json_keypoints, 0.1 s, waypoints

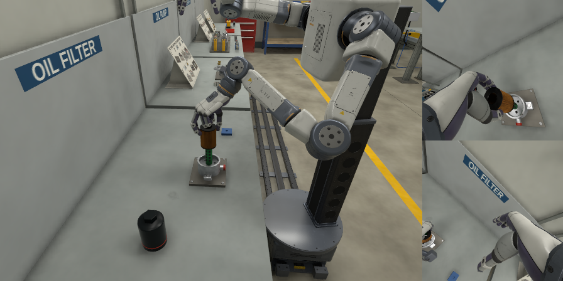R 557 6 534, 0 0 -100, 100 0 0, 96, tips 15 -12 123, 21 106 124, 4 106 125, -13 107 122, -28 104 102. L 548 206 192, -1 1 -100, -98 -21 1, 50, tips 15 -12 124, 24 -77 125, 6 -77 126, -10 -43 56, -22 -42 51. Base. Camera 599 944 618, -7 -84 -54, -100 9 -1
{"right": {"points": [556.8, 6.0, 653.6, 498.8, 6.0, 533.6, 614.8, 6.0, 533.6], "thumb": [15.0, -11.9, 123.1], "index": [21.1, 105.6, 124.2], "middle": [4.0, 106.2, 125.3], "ring": [-12.5, 106.7, 121.6], "little": [-28.1, 104.4, 102.2]}, "left": {"points": [548.9, 204.8, 311.9, 513.8, 198.6, 192.1, 581.9, 213.2, 191.7], "thumb": [15.1, -12.3, 124.4], "index": [23.7, -77.1, 125.3], "middle": [6.1, -77.0, 125.6], "ring": [-10.5, -42.6, 55.8], "little": [-21.9, -41.7, 51.0]}, "base": [0.0, 0.0, 0.000]}

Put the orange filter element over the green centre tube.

{"right": {"points": [556.6, 6.2, 653.7, 498.6, 6.2, 533.8, 614.6, 6.2, 533.7]}, "left": {"points": [547.4, 206.0, 295.8, 520.5, 200.3, 175.8, 574.2, 211.7, 175.8], "thumb": [16.1, -23.0, 123.5], "index": [22.8, -72.7, 125.0], "middle": [6.1, -71.5, 124.7], "ring": [-10.7, -42.8, 55.4], "little": [-21.1, -40.7, 51.7]}, "base": [-0.1, -0.5, 0.000]}
